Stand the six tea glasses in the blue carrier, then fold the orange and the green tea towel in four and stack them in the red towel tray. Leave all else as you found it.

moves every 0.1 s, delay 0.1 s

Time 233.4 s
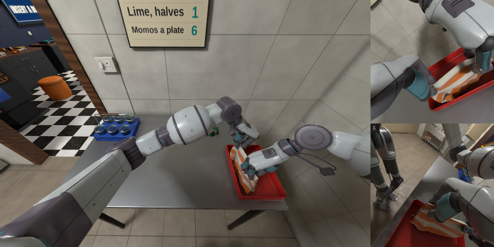C543 R573631312500600500400500500001t520543654i532564655m506564656e672548236 L573631349500600500400500500000t522459653i531441654m506443652e443606321 E500543

R524511500500500504500 L525511499500500504500
R524512500500500506500 L524512500500500506500e528490506
R524513500500500508500 L523512500501500508500e530486507
R524513500500500508500 L523512500501500508500e530479510
R523513500500500508500 L524513499501500508500e530472511
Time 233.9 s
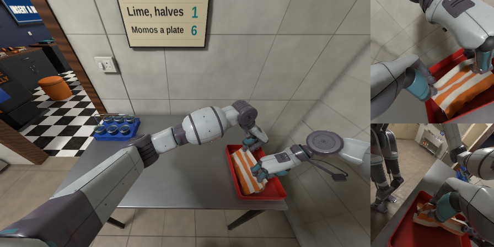C543 R585637312490599500401490500001t520543654i532564655m506564656e673546229 L584637349490599500401490500000t522459653i531441654m506443652e456603323 E500543

R523513499500500508500 L523512500501500509500e530469512
R521512500500500508500 L521511500500500508500e529470510
R518510500500500507500t505536485 L517510500500500506500i497519490e525473507
R510503500t504525491i498489495m500494495 L510502501t502479493i498508496m500498499e513478506
R503497500t502505497i498506499m500508498 L503496500500500501500t500495498i499489501m500486501e503485505
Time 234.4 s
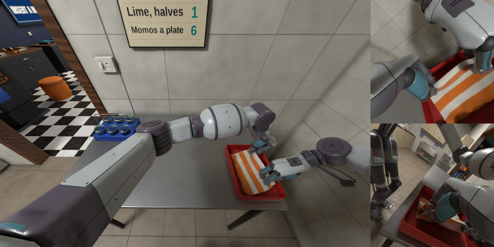C543 R594643312476597500403476500001t520543654i532564655m506565656e672545225 L594643349476597500403476500000t522458653i531440654m506443652e471589328 E500543

Rt501493500i499516500m500511498 L498496500t500507501i499487500m500477503e499493504
Rt501489500i499517500m501515499 Lt500510502i500481501m500480502
Rt501488501i499514500m500512500 Lt500511502i500484500
Rt500495500i499505500m500506500 Lt500504500i500491500
Li500498500m499500500
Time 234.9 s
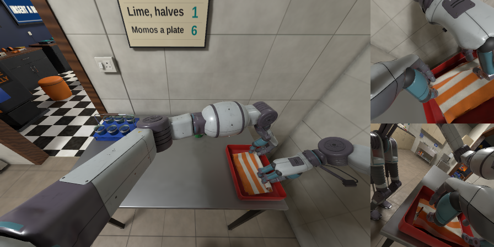C543 R595642312476597500403476500028t521534653i530582654m506582654e673545225 L594642349476597500403476500027t521465654i530419655m506418655e473584330 E500543

Rt500501500i500498500m500499500 Li500501500m500501500
hold
hold
R500489500 L500489500e498486505
R500478500 L500476500e497471511
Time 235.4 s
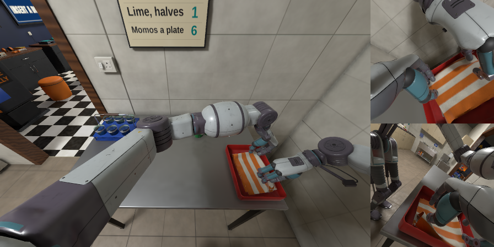C543 R595641312476597500403476500026t521535653i529581654m506581654e673545225 L594642349476597500403476500027t522465653i530419655m506419655e473584330 E500543

R500469500 L500465500e496457514
R499469499t500498500i500502500m500502500 L497467500t500502500i500498500m500497500e495462511
R496466503t500494500i500506500m500506500 L488469507500502499500t500506500i500494500m500494500e487474509
R492467509499501499500 L478476513499503498500
R483470519499502496500 L465490521499504498500
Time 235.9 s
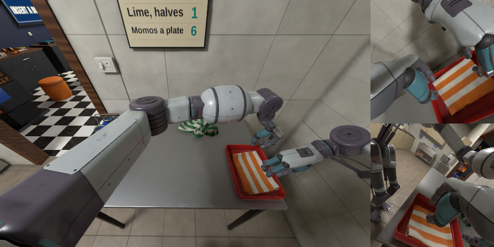C543 R594625313476597501403476500033t521531653i529585654m506585654e673542221 L591626351477597501403477501034t521469653i530415655m506415655e469568336 E500543

R474474529500502494500 L457502527499505497500
R469479534500502493500 L453510529498506497500
R468480535500503493500 L453511528498506497500e458510500
R468480535500503493500e494506547 L454509528499506497500e460507498
R469480534500503493500e491502549 L454510527499506497500e462508496
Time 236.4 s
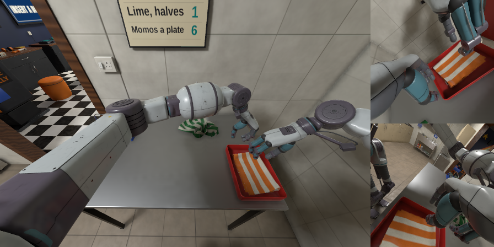C543 R581613328488599500401488504038t521529653i529587654m506587654e672545234 L569627364482598501402482511038t521471653i530413655m506413655e449571336 E500543

R469480534500503493500 L453511527499506497500e465510495
R471483532500502493500 L452511528499506497500e467510495
R477487526500502495500 L453511528499506497500e470509494
R484490518501501497500 L454510528499506497500e473507494
R492495508501501498500 L454509528499506498500
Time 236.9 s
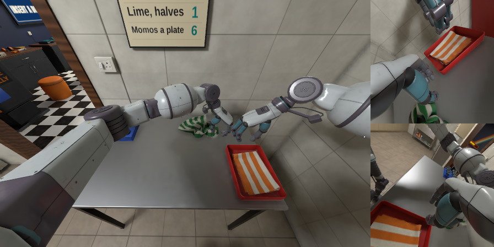C543 R567604343499600499400499508038t521529653i529587654m506587654e667546258 L545633378489599502403489522038t521471653i530413655m506413655e431576334 E500543

L454510526499506498500
L454510527499506497500
L453510528499506497500
L453511528499505498500e486501496
L454511528499505498500e489499497
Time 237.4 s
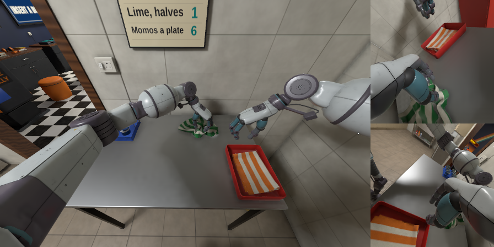C543 R566604345500600500400500509038t521529653i529587654m506587654e665546262 L521638392495600501406495533038t521471653i530413655m506413655e419580331 E500543

L455509527499506498500e493499498
L458510525499506498500e496501499
L466508520500504498500e498500500
L476505515500503499500e500499500
L488501508e501497501
